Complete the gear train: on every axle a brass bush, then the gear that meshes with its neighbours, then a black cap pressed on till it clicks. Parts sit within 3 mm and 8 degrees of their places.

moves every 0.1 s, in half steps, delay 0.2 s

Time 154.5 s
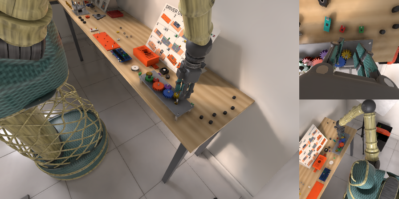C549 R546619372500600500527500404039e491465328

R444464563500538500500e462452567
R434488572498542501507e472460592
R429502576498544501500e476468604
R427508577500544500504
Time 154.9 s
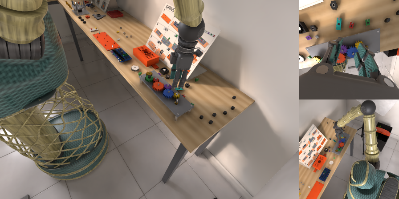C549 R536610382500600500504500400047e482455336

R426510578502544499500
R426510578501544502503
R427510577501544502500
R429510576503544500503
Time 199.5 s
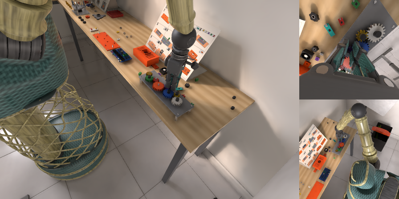C549 R534618381500600500448500415015e484454357

hold
hold
hold
hold
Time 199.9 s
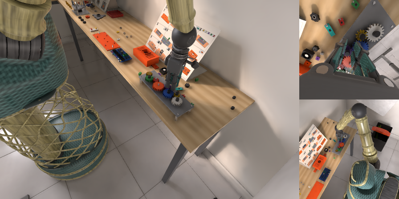C549 R534618381500600500448500415022e483454356

R506482501
R520468498
R553476489e509508469
R586496482500500500503
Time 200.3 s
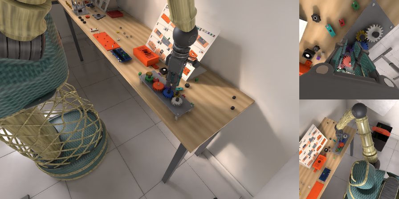C549 R535615381500600500448500415022e482453356

R605514478
R608518479
R604516479
R604516479500500500503e554554479
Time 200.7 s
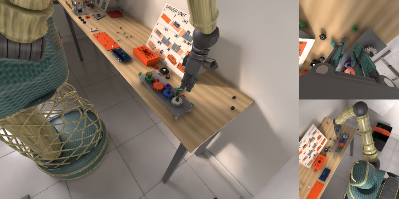C549 R554615377500600500448500415025e488458349

R606518480e554558479
R606518480e553558484
R606516480e551560488
R605514481e549562492
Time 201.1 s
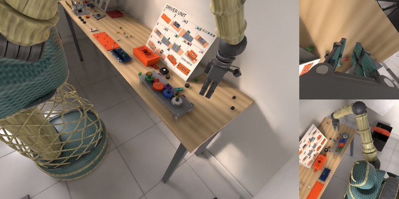C549 R577619373499600500448499415028e501470345

R605516478e548566495
R604518479500500497504e548570495
R602524481
R590528484
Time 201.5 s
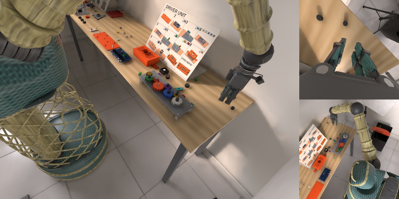C549 R600622368499600500448499415028e512484343

R560532491
R528534497
R506526501
R500512503
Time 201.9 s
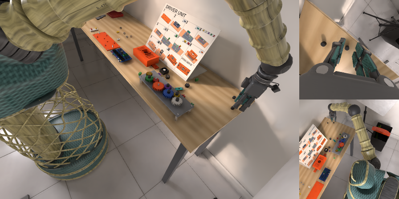C549 R617629365499600500447499415032e521500344

R498504501
hold
R498500501
hold
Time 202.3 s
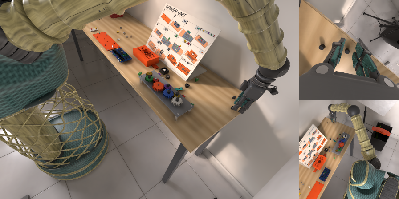C549 R617632365500600500447500415032e523503344

hold
hold
hold
R497496502
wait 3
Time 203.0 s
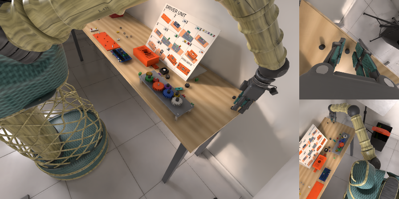C549 R617632365500600500447500415032e523503344

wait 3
R500504500
R500512500
R500516500
R498514501
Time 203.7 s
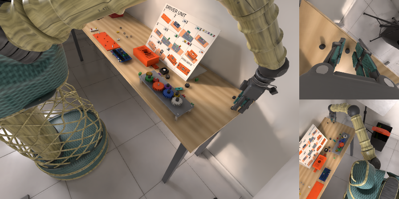C549 R617632365500600500447500415032e523503345

R498508501
R498504501
R498502501
hold
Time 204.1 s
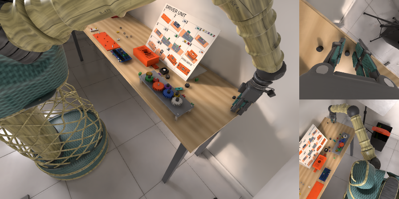C549 R617636365500600500447500415032e524505345

R498500501500500500468
hold
hold
hold
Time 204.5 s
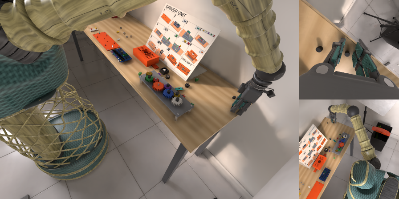C549 R617636365500600500447500415026e524505345

hold
hold
R492480503
R482464506499498498500
R453456514
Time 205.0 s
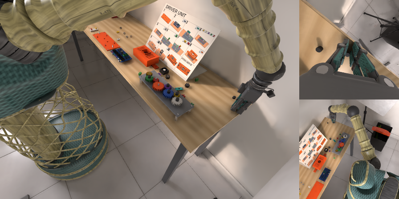C549 R617636365500600500447500415015e524505345

R422458522500498500500e461430491
R406460526e454424491
R404466528500498503500
R402470529500498503500
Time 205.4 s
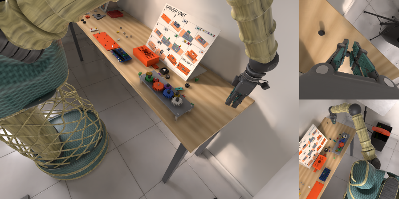C549 R605627368501600500449501414015e518494344

R401472530500498503500
R399470528500498503500
R402470529500496503500
R402472529e448442510
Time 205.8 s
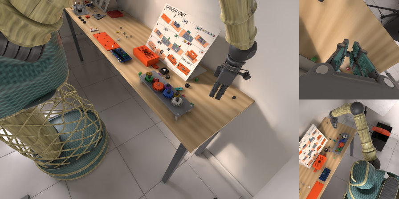C549 R584621374501600500450500413015e507478346

R402472529500498500500e448446510
R401472530500498500500e446446514
R401472530500498503500
R402472529500498503500
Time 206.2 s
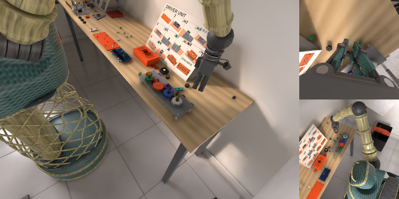C549 R563615380501600500452501412015e496465349

R402472529500496503500
R402472529
R402476529501498502500
R405482529e445466515
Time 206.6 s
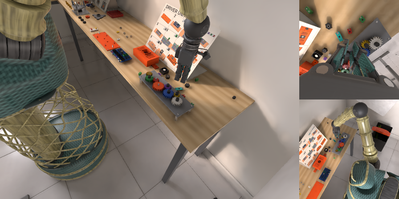C549 R541609386501600500454500411015e483453353

R413490526500498500500e453472517
R441506518e480488517
R471520508500498503500e506504515
R492522503
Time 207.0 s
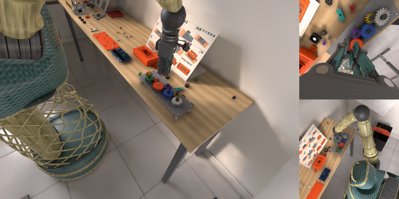C549 R522606392501600500455500411015e470445358

R498514501
R498504501
R498500501
hold
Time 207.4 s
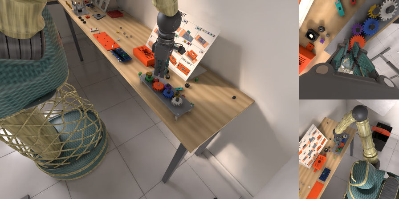C549 R520610392500600500455500410015e472446361

hold
hold
hold
hold
hold
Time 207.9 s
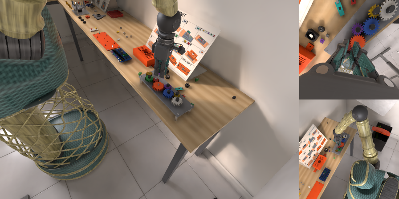C549 R520610392500600500456500410015e472446361

hold
R500514503
R502526503
R502530503
R500524500502500499500
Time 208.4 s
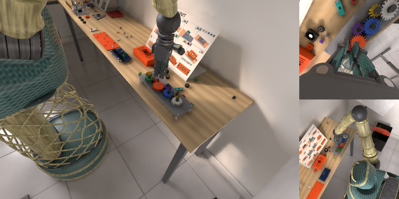C549 R520612392500600500456500410015e473447362

R497512500
hold
hold
hold
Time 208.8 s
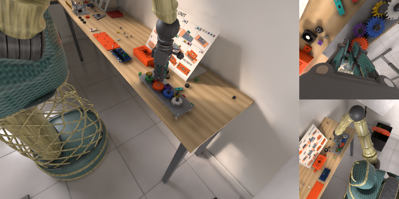C549 R520616393500600500455500410015e477450364

R500500500
hold
R503500500
hold
R500500500
hold
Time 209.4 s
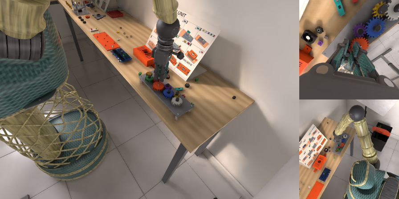C549 R520616393500600500456500410015e477450364

hold
R498502501
hold
R497506500
R497508500
R498512501
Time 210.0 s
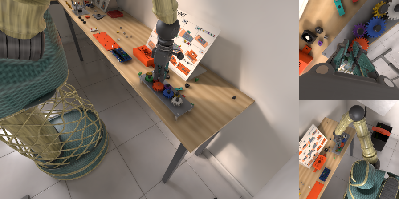C549 R520616393500600500456500410015e477450365

R501512502
R500512500
R500514500
hold
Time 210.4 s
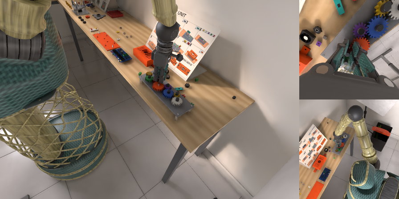C549 R520619393500600500456500410015e479451366

hold
R500508500
R500504500
R500500500
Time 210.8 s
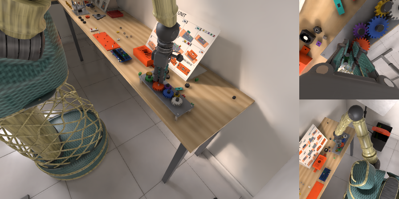C549 R520619393500600501456500410015e480451365

R500496500
R500494500
hold
hold
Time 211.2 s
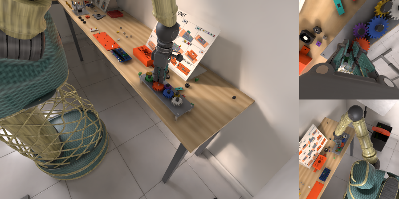C549 R520619393500600500456500410015e479451366

R500494500500500500510
R500494500500500500507
hold
hold
hold
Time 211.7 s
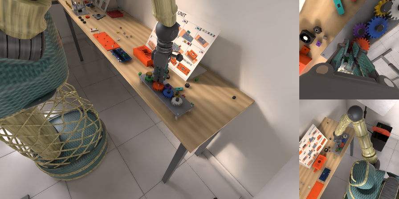C549 R520619393500600500456500410015e479451366

hold
R498500501
hold
hold
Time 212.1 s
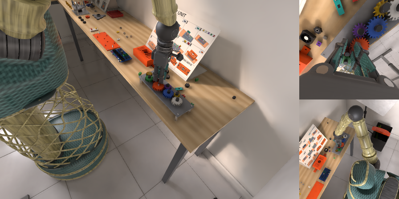C549 R520618392500600500456500410022e478451366

hold
hold
R503480500500502500500
R513462498500504500500
R545462494500506500500e494494467
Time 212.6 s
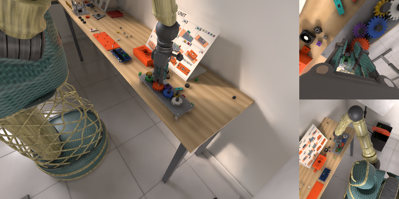C549 R520618393500600500455500410022e477450365

R583476492500510500503e521514468
R605494491498512501500e541528478
R608508489500512500500e552536490
R603512489500512500500e556540496
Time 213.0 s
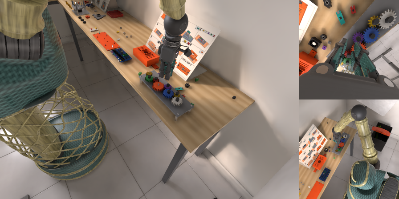C549 R530611392500600500451501413023e478450360

R603514489499512498500e556544496
R606518490499512498500e555548497
R606520490500512497503
R606518490500512497500
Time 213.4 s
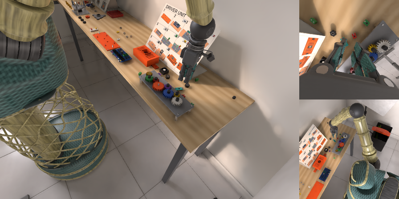C549 R553613389499600500443500418025e490459357

R603516489500512497500
R605516491499512498500
R606518490500512500500
R606518490500512497500
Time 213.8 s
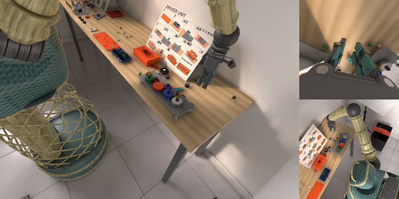C549 R576617387500600500436500423028e502470358

R605518488500514497503e550566501
R605516491500512497500
R603520492500512497500
R600526492500512497500
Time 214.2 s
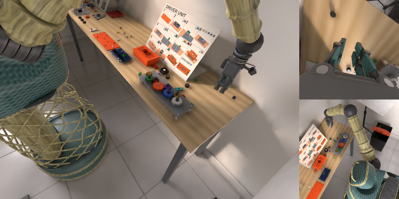C549 R600621384499600500429499430031e513485359

R591530493500510497500
R563532494500508497500
R529532499
R508522501
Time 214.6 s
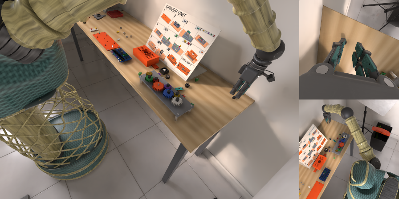C549 R621627382499600500423499436031e524503362

R500512503
hold
hold
hold
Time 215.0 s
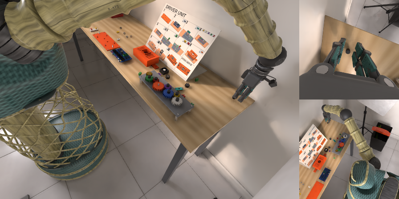C549 R626632382500600500422500437031e526509363

hold
hold
hold
R498498501
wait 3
R498498501
hold
hold
R497506500
R496516498500502500500
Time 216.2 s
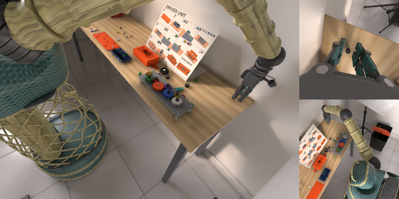C549 R625632382500600500422500437031e526509363

R498518497
R499514498
R498506501
hold
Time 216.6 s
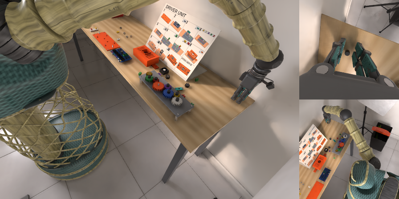C549 R625635382500600500421500438031e527510363

R498498501500500500469
hold
hold
hold
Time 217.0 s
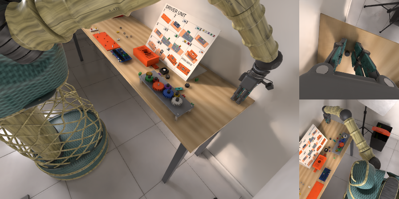C549 R625636382500600500421500438017e527511363

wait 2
R491482501
R478464501
R448454500e471436487
R418456500498502501500e458416483
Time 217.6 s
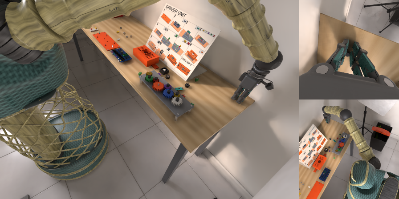C549 R624635382500600500421500438015e527509363

R401462500
R397466501498504501500
R396470499
R396470499500502503500
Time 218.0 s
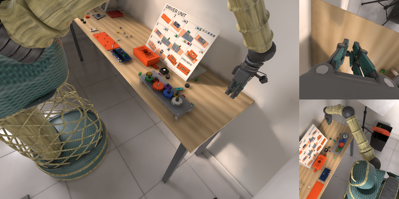C549 R609626382501600500421501439015e518492360

R396472499500502503500
R396472499e445434493
R394472500500502503500
R396472499500504503500
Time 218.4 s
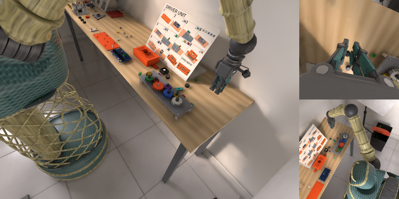C549 R587620381501600500420501440015e506475360

R396472499
R397472501498502501500
R396472499500502500500
R394472500501502502500e433450496
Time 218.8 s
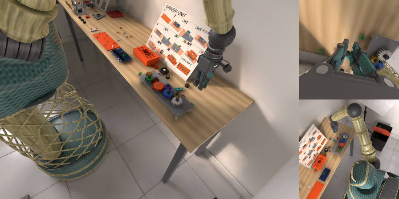C549 R564614381500600500419500442015e493462359

R394474500500504503500e433454496
R396476499
R397480501498502501500
R405488502
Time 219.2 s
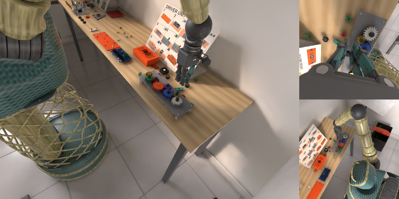C549 R541608381501600500417501444015e478450359

R434506501501502502500
R467522499
R492524499
R498514501
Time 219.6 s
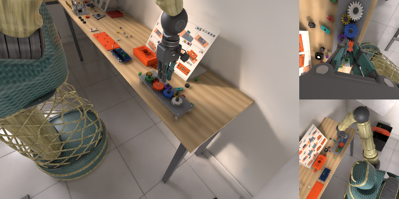C549 R522606381501600500417501445015e467443361

hold
R498500501
hold
hold
